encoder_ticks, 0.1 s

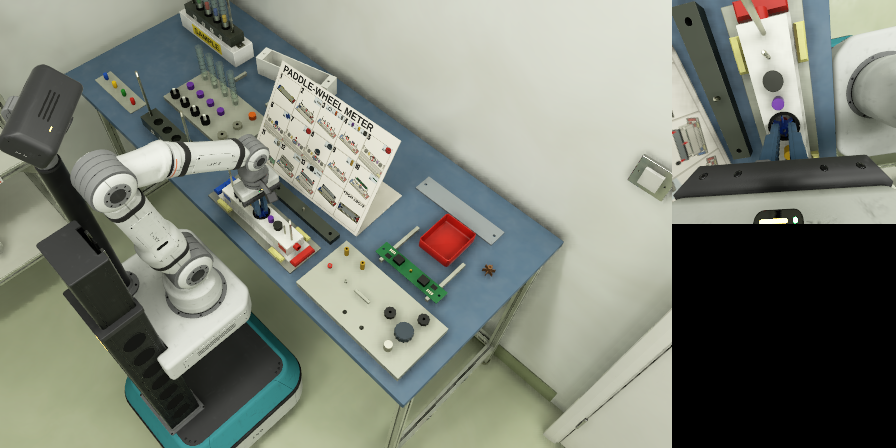R joints 1 -18 142 0 56 -85, 303 -6 46, 1 0 -100, -99 10 -1, 11. Torso joints 352. Base. Camera -207 -819 1356, 39 40 -83, 72 -69 0
2061,1846,3660,2045,2682,1081,11,352,0,0,2048

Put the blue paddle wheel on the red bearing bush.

2061,1850,3665,2045,2672,1081,9,352,0,0,2048
